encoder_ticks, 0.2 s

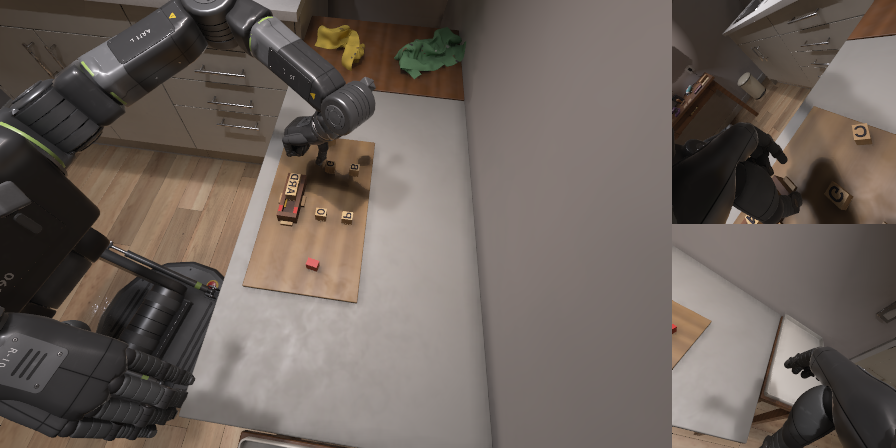R joints 132 32 -84 119 -92 95 -93, 421 -62 251, 0 0 -100, 100 0 0, 96, tips 15 -12 123, 21 106 124, 4 106 125, -13 107 122, -28 104 102. L joints 127 56 -127 85 -67 115 9, 426 427 78, 0 -1 -100, 97 -24 0, 24, tips 15 -20 124, 15 -74 125, 6 -44 72, -10 -41 63, -22 -40 57. Torso joints 179. Camera 636 -21 638, -14 46 -87, 95 32 2
3549,2408,1089,3402,1002,3127,990,96,15,-12,123,21,106,124,4,106,125,-13,107,122,-28,104,102,3493,2680,606,3011,1281,3353,2153,24,15,-20,124,15,-74,125,6,-44,72,-10,-41,63,-22,-40,57,179

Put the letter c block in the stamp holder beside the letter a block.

3548,2409,1089,3403,1002,3126,991,96,15,-12,123,21,106,124,4,106,125,-13,107,122,-28,104,102,3521,2718,564,2991,1093,3340,1849,24,15,-19,124,15,-74,125,6,-44,74,-10,-41,65,-21,-40,58,180
